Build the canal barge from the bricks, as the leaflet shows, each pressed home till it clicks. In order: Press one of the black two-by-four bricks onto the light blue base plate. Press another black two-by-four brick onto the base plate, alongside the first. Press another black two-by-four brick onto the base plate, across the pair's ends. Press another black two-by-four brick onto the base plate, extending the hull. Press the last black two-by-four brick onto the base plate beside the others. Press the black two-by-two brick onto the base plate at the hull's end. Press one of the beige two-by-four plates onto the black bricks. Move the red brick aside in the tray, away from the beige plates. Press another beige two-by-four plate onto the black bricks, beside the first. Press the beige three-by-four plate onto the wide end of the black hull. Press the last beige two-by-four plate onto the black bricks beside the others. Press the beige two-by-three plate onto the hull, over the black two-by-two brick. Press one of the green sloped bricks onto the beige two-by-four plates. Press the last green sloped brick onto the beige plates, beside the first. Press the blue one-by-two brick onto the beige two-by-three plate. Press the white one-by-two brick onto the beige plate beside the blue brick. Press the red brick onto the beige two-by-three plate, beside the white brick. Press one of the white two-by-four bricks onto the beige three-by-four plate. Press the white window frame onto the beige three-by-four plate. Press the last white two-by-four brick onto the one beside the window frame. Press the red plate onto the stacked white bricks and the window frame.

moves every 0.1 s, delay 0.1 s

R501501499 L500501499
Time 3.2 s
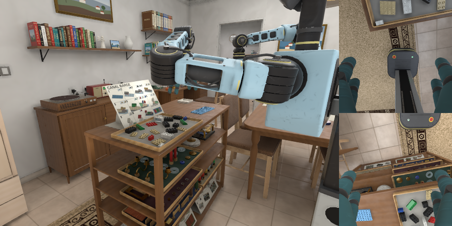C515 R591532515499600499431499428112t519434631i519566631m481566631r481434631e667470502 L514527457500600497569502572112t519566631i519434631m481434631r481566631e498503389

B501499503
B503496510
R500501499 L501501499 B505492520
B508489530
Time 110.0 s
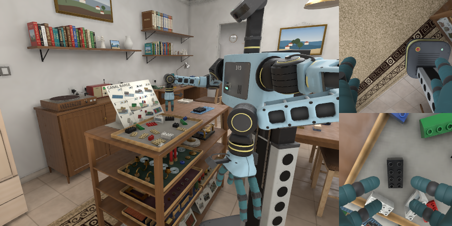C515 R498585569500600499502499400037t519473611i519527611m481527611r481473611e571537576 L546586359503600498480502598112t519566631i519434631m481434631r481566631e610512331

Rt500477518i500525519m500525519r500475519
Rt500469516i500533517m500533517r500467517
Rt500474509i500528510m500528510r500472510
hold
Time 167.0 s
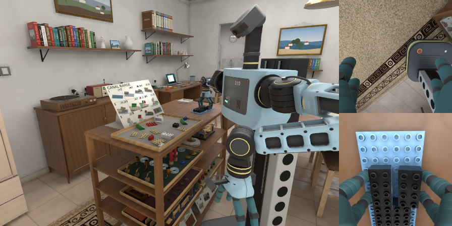C515 R573596639501600500576499435070t519457631i519542631m481543631r481457631e600553567 L546601359503600498480502598112t519566631i519434631m481434631r481566631e610527331

hold
Rt500503500i500493500m500493500r500509500
R499502498502500502500t500501500i500497500m500497500r500505500
R499503497504500504500t500499500i500499500m500499500r500503500
R500503497505500506500t500499500i500499500m500499500r500502500
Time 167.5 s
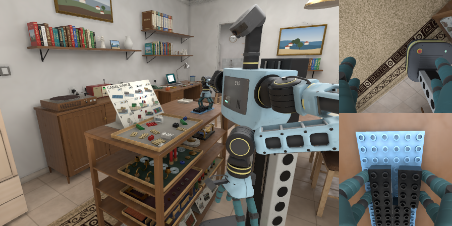C515 R573596639501600500576499435071t519456631i519543631m481543631r481456631e600553567 L546601359503600498480502598112t519566631i519434631m481434631r481566631e609527331

R500502497505500506500i500499500m500499500r500502500
Rt500501500i500499500m500499500r500501500
R499501498t500499500i500502500m500502500r500497500
Rt500498500i500504500m500504500r500496500
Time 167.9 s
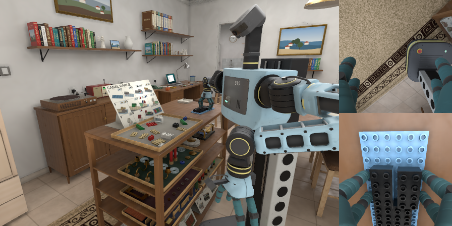C515 R573596639495600505576507435072t519455631i519543631m481543631r481457631e602556564 L546601359503600498480502598112t519566631i519434631m481434631r481566631e610527331

hold
hold
Rt500499500
hold
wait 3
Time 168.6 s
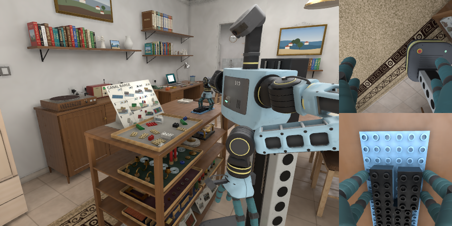C515 R573597639495600505576507435078t519453631i519547631m481547631r481453631e602556564 L546601359503600498480502598112t519566631i519434631m481434631r481566631e610527331

hold
R499499498498500499500
R499498497497500497500
R498498497t500504500i500493500m500493500r500506500
R498499498i500496500m500496500r500504500
R497499499t500501500i500499500m500499500r500501500
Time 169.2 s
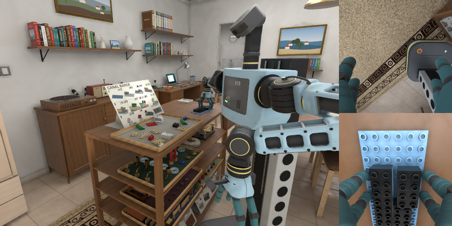C515 R572596639497600502576504435074t519454631i519545631m481544631r481455631e602555565 L546601359503600498480502598112t519566631i519434631m481434631r481566631e610527331

Rt500507500i500489500m500489500r500511500
R497500499t500503500i500498500m500498500r500503500
R497500499t500506499i500490499m500490499r500510499
Rt500500499i500502500m500502500r500498500
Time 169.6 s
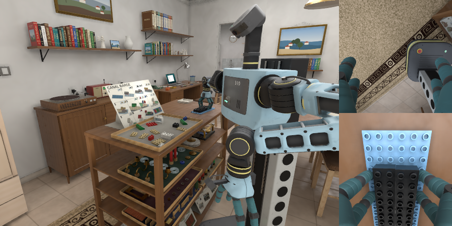C515 R572596639497600502576503435064t519460631i519539631m481539631r481461632e601555565 L546601359503600498480502598112t519566631i519434631m481434631r481566631e610527331

Rt500499500m500503500
Ri500503500r500497500
Rt500501501i500500499m500500499r500501500
R499500499t500502500i500499500m500498500
R498500499
Ri500499500
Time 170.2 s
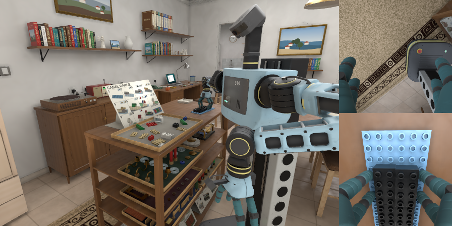C515 R572596639497600502576503435064t519460631i519540631m481540631r481460631e601554565 L546601359503600498480502598112t519566631i519434631m481434631r481566631e610527331

hold
hold
R499500498
hold
hold
Rm500499500
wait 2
Rm500498500
Rt500496500i500504500m500503500r500496500
Rm500504500
Ri500503500
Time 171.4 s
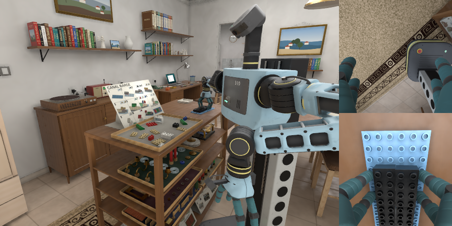C515 R571596640497600502576503435063t519460631i519540631m481539631r481460632e600554566 L546601359503600498480502598112t519566631i519434631m481434631r481566631e610527331

hold
hold
R499498498
R499496498
R499492498
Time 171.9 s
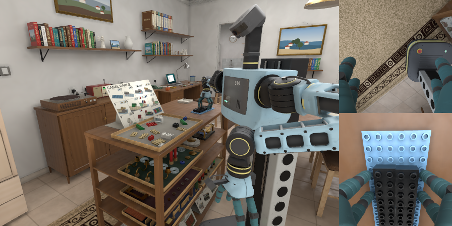C515 R571596640497600502576503435069t519457631i519543631m481543631r481457632e600554566 L546601359503600498480502598112t519566631i519434631m481434631r481566631e610527331

R500488498
R500486497499500499500
R501485496499500498500
R504487494498500498500
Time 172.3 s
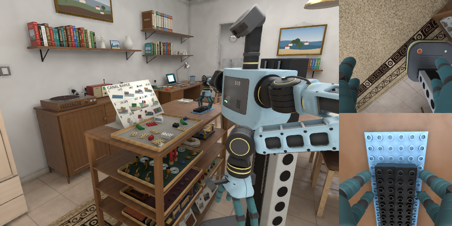C515 R572593640498600502576503435069t519457631i519543631m481543631r481457632e601553566 L546601359503600498480502598112t519566631i519434631m481434631r481566631e610527331

R506491492498500498500
R507495491498500498500
R506498492
hold
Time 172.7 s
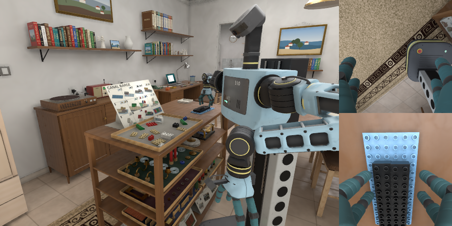C515 R573589638500600500576500435069t519457631i519543631m481543631r481457632e602551566 L546601359503600498480502598112t519566631i519434631m481434631r481566631e610527331

hold
hold
Rt500505500i500495500m500495500r500504500
hold
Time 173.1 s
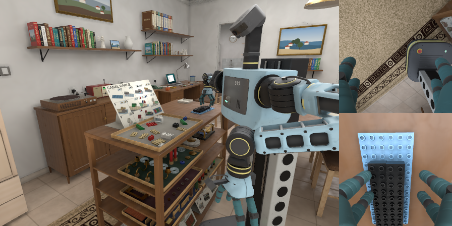C515 R575589637500600500576499435069t519457631i519543631m481543631r481457632e602551566 L546601359503600498480502598112t519566631i519434631m481434631r481566631e610527331

Rt500505500i500495500
Rt500505500i500495500m500495500r500504500
Rt500505500i500495500m500495500r500504500
Rt500505500i500495500m500495500r500505500
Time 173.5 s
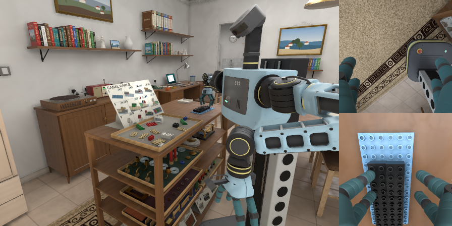C515 R575589637500600499576499435057t519464631i519537631m481537631r481461632e602551566 L546601359503600498480502598112t519566631i519434631m481434631r481566631e610527331

Rt500505500i500495500m500495500r500505500
Rt500505500i500495500m500495500r500505500
Rt500505500i500495500m500495500r500505500
Rt500505500i500495500m500495500r500505500
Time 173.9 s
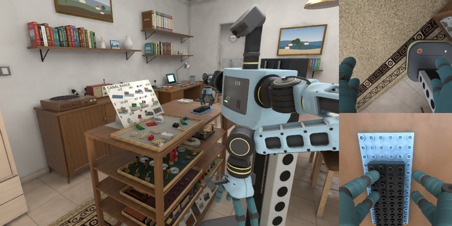C515 R575589637500600500576499435045t519470631i519531631m481532631r481467632e602551566 L546601359503600498480502598112t519566631i519434631m481434631r481566631e610527331

Rt500505500i500495500m500495500r500505500
Rt500505500i500495500m500495500r500506500
Rt500505500i500495500m500494500r500506500
Rt500505500i500495500m500494500r500506500
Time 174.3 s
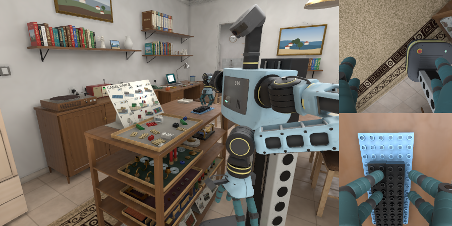C515 R575589637500600500576499435034t519476631i519526631m481527631r481472632e602551566 L546601359503600498480502598112t519566631i519434631m481434631r481566631e610527331

Rt500505500i500495500m500494500r500506500
Rt500505500i500495500m500494500r500506500
Rt500505500i500495500m500494500r500506500
Rt500505500i500495500m500494500r500506500
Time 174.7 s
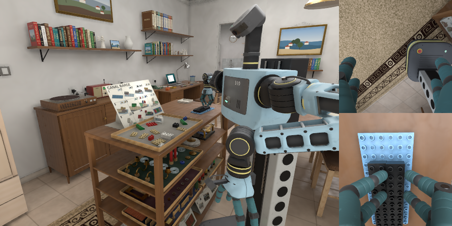C515 R575589637500600500576499435022t519482631i519520631m481520631r481479632e602551566 L546601359503600498480502598112t519566631i519434631m481434631r481566631e610527331

Rt500505500i500495500m500494500r500506500
Rt500505500i500495500m500494500r500506500
Rt500505500i500495500m500494500r500506500
Rt500505500i500495500m500494500r500506500
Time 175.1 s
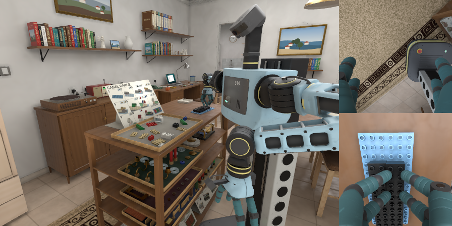C515 R575589637500600500576499435011t519488631i519515631m481513631r481486632e602551566 L546601359503600498480502598112t519566631i519434631m481434631r481566631e610527331

Rt500505500i500495500m500494500r500506500
Rt500505500i500495500m500494500r500506500
Rt500504500i500495500r500506500
Ri500495500
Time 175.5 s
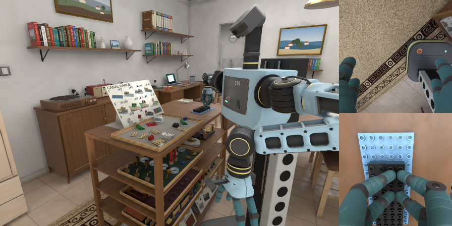C515 R575589637500600500576499435000t519494631i519509631m481507632r481492632e602551566 L546601359503600498480502598112t519566631i519434631m481434631r481566631e610527331

Rt500502499i500498499m500497498r500504498
Rt500507497i500490496m500488495r500512495
Rt500514493i500481490m500479489r500521488
Rt500522487i500469479m500467477r500533477
hold
Rt500519488i500470480m500469478r500531478
Rt500520487i500469479m500468477r500532477
Ri500469478r500533476
Rt500521487i500468478m500467476
R499504498
R498508498
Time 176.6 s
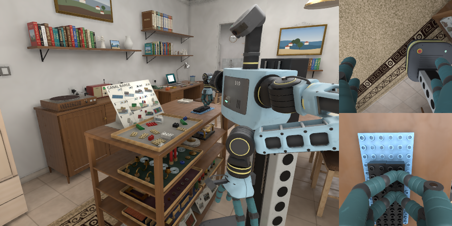C515 R575589637500600500576499435000t519497630i519507631m481504631r481495631e602551566 L546601359503600498480502598112t519566631i519434631m481434631r481566631e610527331

R499511497
R499511497
R499511497
R499513498
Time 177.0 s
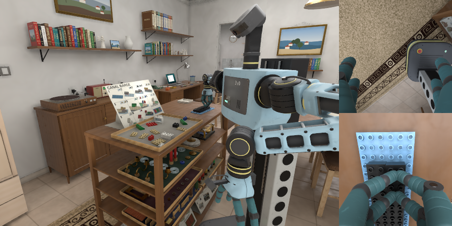C515 R574591637500600500576500435000t519497630i519507631m481504631r481495631e602552565 L546601359503600498480502598112t519566631i519434631m481434631r481566631e609527331

hold
R498513499
R498514499
R499514499
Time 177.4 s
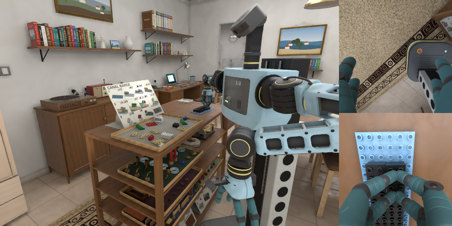C515 R574592637500600500576500435000t519497630i519506631m481504631r481495631e602552566 L546601359503600498480502598112t519566631i519434631m481434631r481566631e609527331

R499514498
R499515499
hold
hold
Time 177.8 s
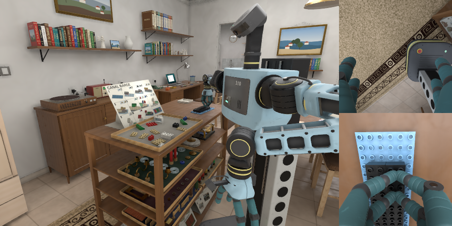C515 R574592637500600500576500435000t519497630i519506630m481504631r481495631e602552566 L546601358503600499480502598112t519566631i519434631m481434631r481566631e609527331

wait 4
R499516498
hold
hold
R499506499t500521487
R498508498e496505501
R498502498e493506501
R498494497500500499500
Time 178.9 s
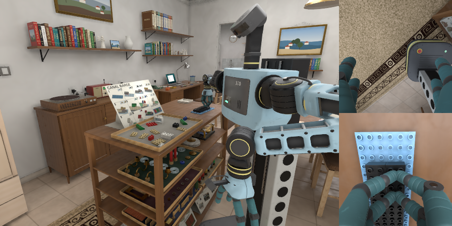C515 R574592637500600499576500435000t519497630i519506630m481504631r481495631e602552566 L546601359503600498480502598112t519566631i519434631m481434631r481566631e609527331

R496484494500501499500
R494473490500503499500t500520487i500469478m500468477
R488467480501506500500t500514491i500476485m500476484r500525484
R482467471500509500500t500502498i500491495m500493495r500508495
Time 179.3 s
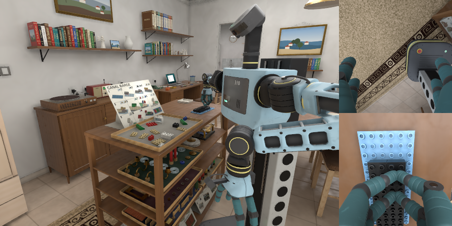C515 R574588636501600499576499434000t519497630i519507631m481504631r481495631e601553566 L546600359503600498480503598112t519566631i519434631m481434631r481566631e609526331

R473474462500512500500t500492501i500504500m500507500r500494500e506499497
R466481456499515500500t500492501i500505500m500507500r500494500e510495496
R462487449499518500500t500490501i500508501m500509501r500491501e513493494
R460491444499520500500t500494500r500494500e513492494
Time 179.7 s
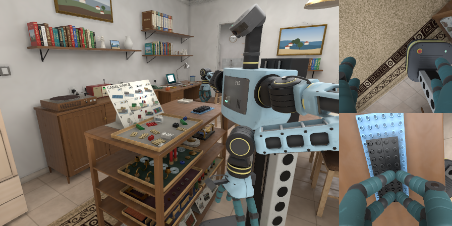C515 R566578625501600501566500425004t519490631i519510630m481510631r481490631e605553563 L546601359503600498480502598112t519566631i519434631m481434631r481566631e610527331

R460494442499522500500t500493500i500507500m500507500r500493500e510493495
R459496442498522500500i500506500m500506500r500495500e506495497
R459497442498523501500t500494500i500506500m500506500r500494500e502496500
R458498443498523501500t500495500i500506500m500506500r500494500
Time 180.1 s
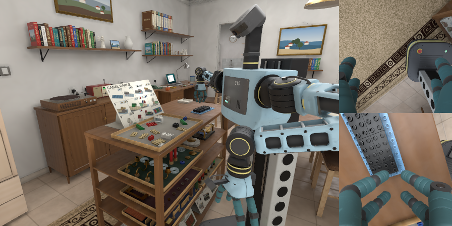C515 R554576608501600501547500412019t519482631i519517631m481517631r481483631e607551562 L546601359503600498480502598112t519566631i519434631m481434631r481566631e609526331

R458499442498523501500t500495500i500506500m500506500r500494500e494499506
R458500442498523500500t500495500i500506500m500505500r500494500
R459501442498523500500t500495500i500505500m500505500r500495500
R458502442498523500500t500495500i500505500m500505500r500495500e482501512
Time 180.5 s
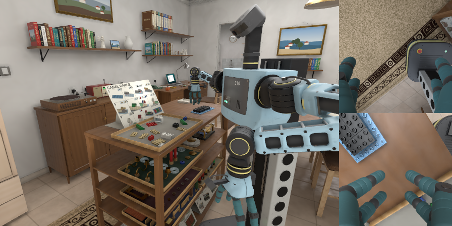C515 R543575593501600500527500404030t519477631i519523631m481523631r481477631e606551564 L546601359503600498480502598112t519566631i519434631m481434631r481566631e610527331

R458503443499523500500t500496500i500505500m500505500r500495500
R458504443499523501500t500495500i500505500m500506500r500494500
R458506443499523501500t500496500i500505500
R459507443499523501500
